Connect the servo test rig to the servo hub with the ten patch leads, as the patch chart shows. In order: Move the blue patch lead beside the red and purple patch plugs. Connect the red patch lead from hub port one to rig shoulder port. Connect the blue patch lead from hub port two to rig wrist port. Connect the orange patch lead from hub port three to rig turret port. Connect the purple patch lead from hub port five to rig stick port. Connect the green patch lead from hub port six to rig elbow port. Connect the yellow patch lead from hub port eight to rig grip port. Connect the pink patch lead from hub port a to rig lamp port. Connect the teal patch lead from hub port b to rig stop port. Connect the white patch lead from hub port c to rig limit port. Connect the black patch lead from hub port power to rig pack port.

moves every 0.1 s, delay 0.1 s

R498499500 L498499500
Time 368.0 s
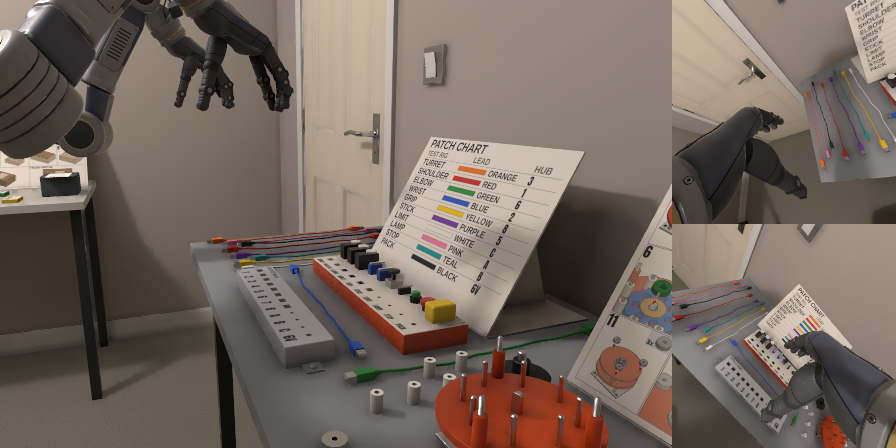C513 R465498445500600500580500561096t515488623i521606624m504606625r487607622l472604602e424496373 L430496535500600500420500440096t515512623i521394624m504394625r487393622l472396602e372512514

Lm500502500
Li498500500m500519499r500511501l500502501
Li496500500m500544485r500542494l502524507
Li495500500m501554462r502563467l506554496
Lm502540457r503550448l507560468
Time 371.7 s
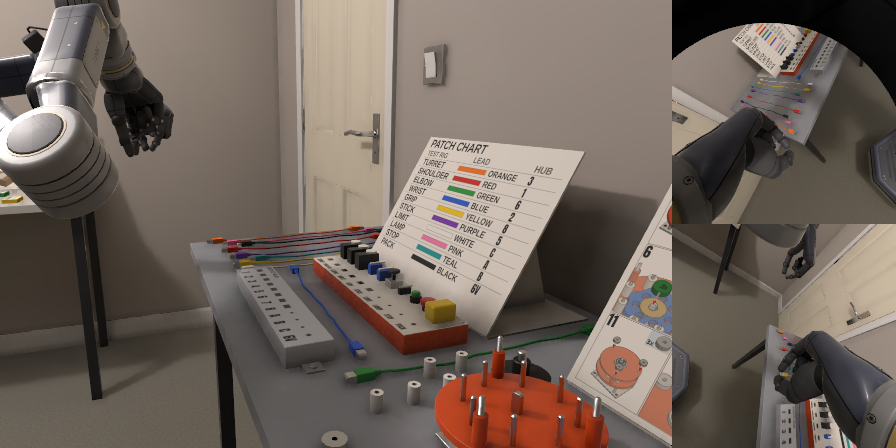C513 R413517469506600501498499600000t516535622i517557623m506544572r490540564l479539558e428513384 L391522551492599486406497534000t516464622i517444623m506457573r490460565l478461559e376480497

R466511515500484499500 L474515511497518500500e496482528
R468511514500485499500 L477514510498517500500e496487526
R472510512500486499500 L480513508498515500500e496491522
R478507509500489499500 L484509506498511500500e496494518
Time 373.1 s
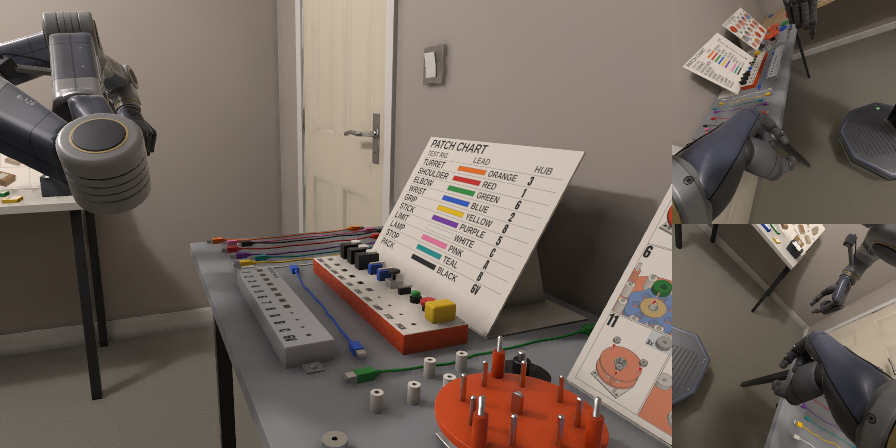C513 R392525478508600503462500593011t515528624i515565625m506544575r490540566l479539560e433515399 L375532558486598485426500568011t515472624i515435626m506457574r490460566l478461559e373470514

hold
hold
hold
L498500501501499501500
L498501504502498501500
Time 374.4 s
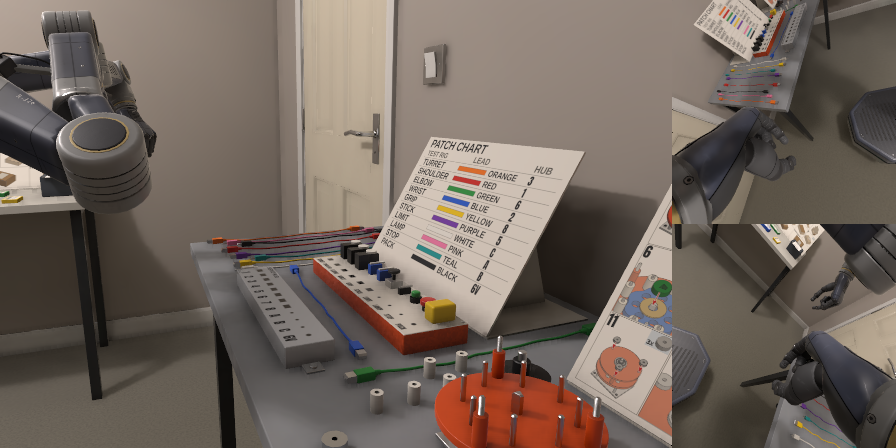C513 R391524479508600503462500593011t515528624i515565625m506544575r490540566l479539560e433515399 L372534570481598496413485546011t515472624i515435626m506457574r490460566l478461559e375479515

L494497525512486502500e502527501
Re500501500 L495495526513486502500e501529502
L497493525515486502500e499531502
L499490525516486501500e498532501
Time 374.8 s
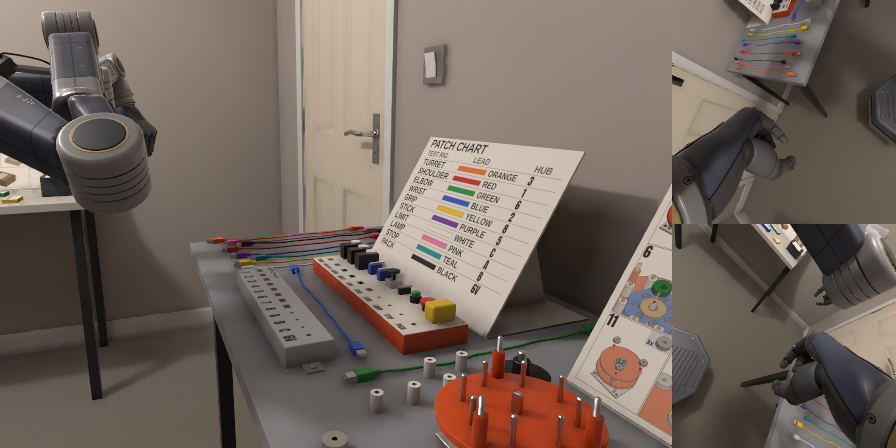C513 R391524479508600503462500593011t515528624i515565625m506544575r490540566l479539560e433515399 L370532582476597510406474522011t515472624i515435626m506457574r490460566l478461559e375490516

L502487523516487499500e496533502
L506484521517489498500e495534500
L512482517518491497500e492536501
L517481512518493495500e490538500
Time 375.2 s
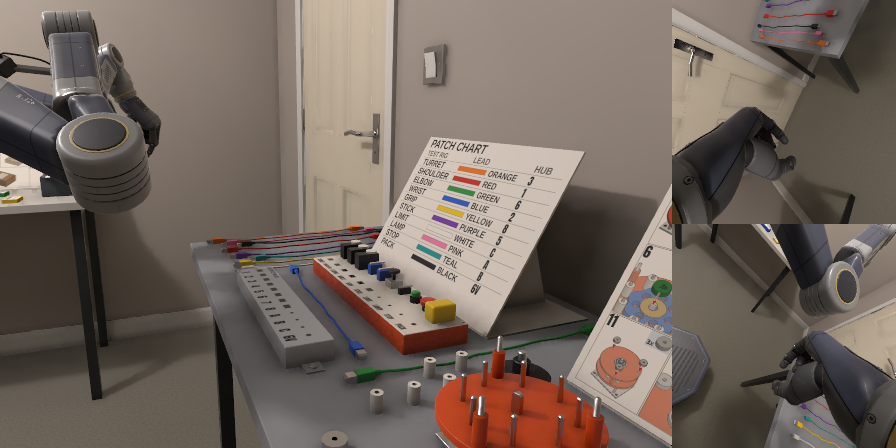C513 R391524479508600503462500593011t515528624i515565625m506544575r490540566l479539560e433515399 L372526592474592529404473497011t515472624i515435626m506457574r490460566l478461559e374504516

L523481506518496494500e487538500
L529482498517499493500e485538500
L535485489515502491500e482538500
L541489480512506490500e480536501
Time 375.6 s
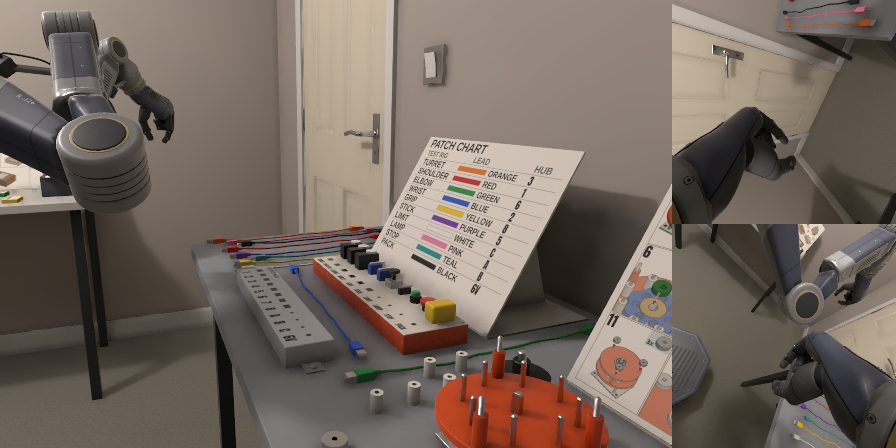C513 R391524479508600503462500593011t515528624i515565625m506544575r490540566l479539560e433515399 L384518594480584551402485487011t515472624i515435626m506457574r490460566l478461559e368521516

L544491473508508488500e478533505
L542491472502506483500e477527514
L534489478493504479500e479518524
L524487486485502478500e481508533
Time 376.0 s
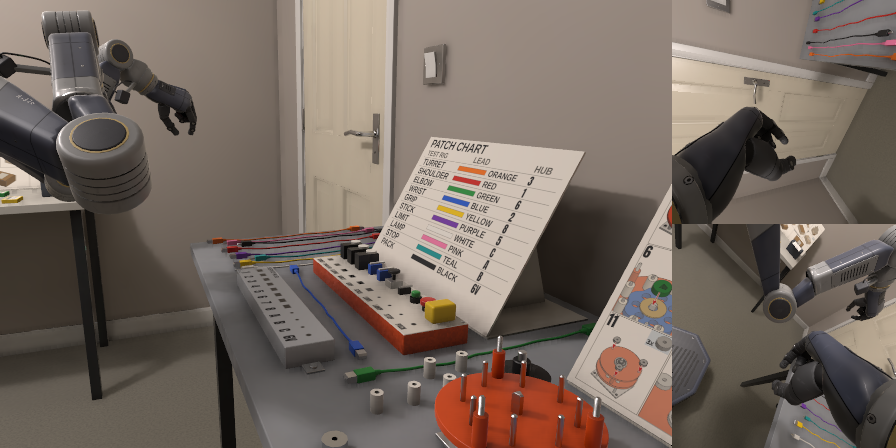C513 R391524478508600503462500593011t515528624i515565625m506544575r490540566l479539560e433515399 L405513583503581559400507495011t515472624i515435626m506457574r490460566l478461559e359535519

L516485491481500479500e480503537
L511487492477499481500e478501538
L506490489474500484500e475501537
L501494487472500487500e473500535
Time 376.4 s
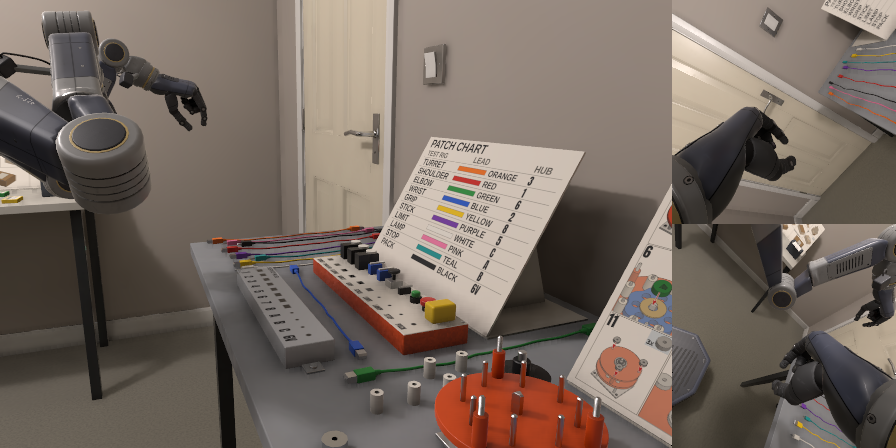C513 R391524479508600503462500593011t515528624i515565625m506544575r490540566l479539560e433515399 L413508577528590532406533489011t515472624i515435626m506457574r490460566l478461559e350538534

L497497486470500490500e470500532
L493500485469500494500e468499529
L490501483470501497500e468497527
L489501481476506501500e469494527
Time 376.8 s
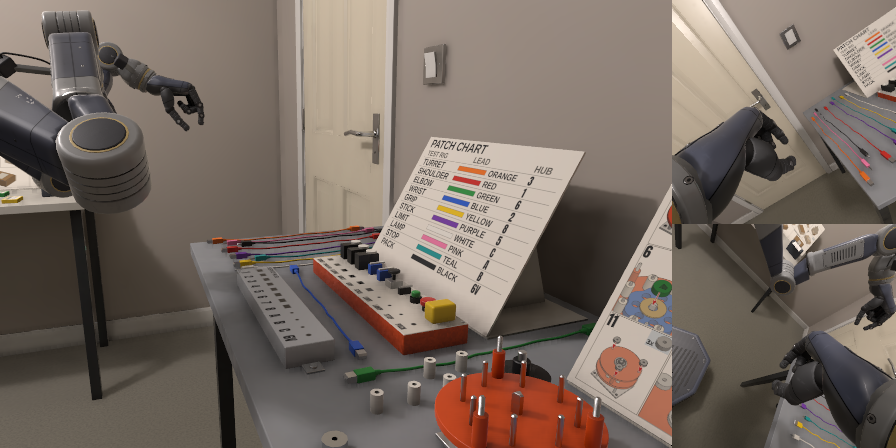C513 R391524479508600503462500593011t515528624i515565625m506544575r490540566l479539560e433515399 L413508568539592491410535473011t515472624i515435626m506457574r490460566l478461559e337538548

L489500479488513503500e471487528
L489500478502520505500e474481528
L489503479511525505500e478476527
L488507483514526505500e479473525
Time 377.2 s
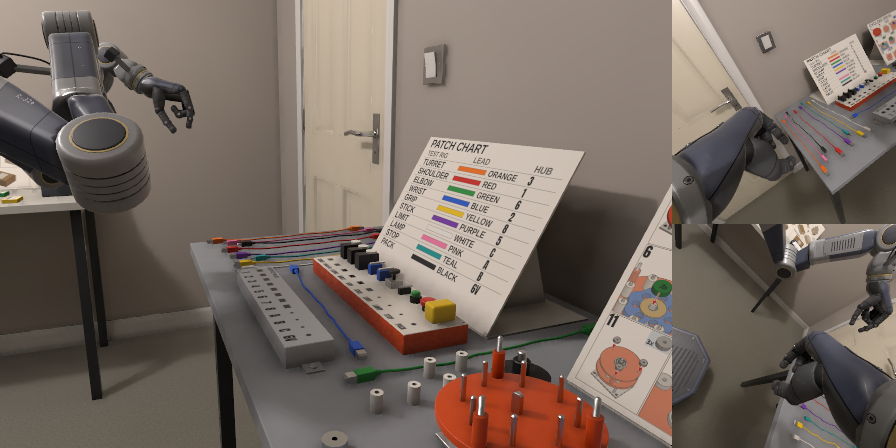C513 R391524479508600503462500593011t515528624i515565625m506544575r490540566l479539560e433515399 L408510557528592473404527491011t515472624i515435626m506457574r490460566l478461559e325533559

R499499499 L485511488514525506500e478472522
L483513492512524506500e478472520
L481515495509522506500e478473517
L479516499507519506500e478474514
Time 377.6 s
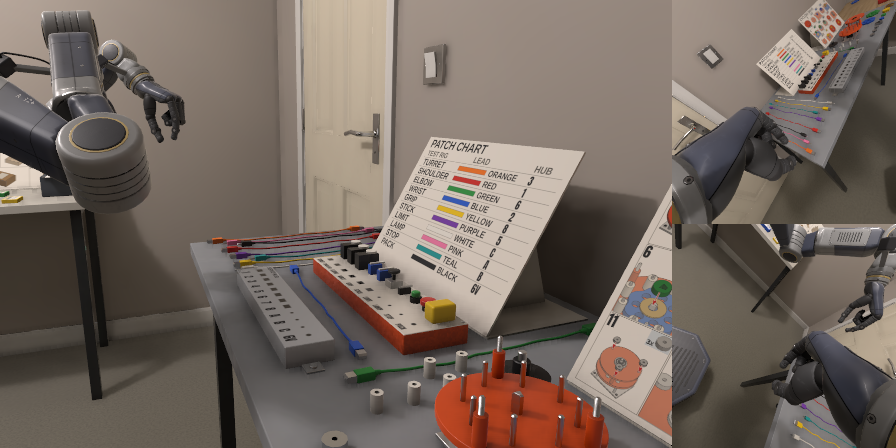C513 R391524479508600503462500593011t515528624i515565625m506544575r490540566l479539560e433515399 L401516552511598484406515531011t515472624i515435626m506457574r490460566l478461559e315521569

L478515501505516506500e479476511
L478515502503514506500e479477509
L479514504501512505500e479476508
L479513505499510505500e482478506
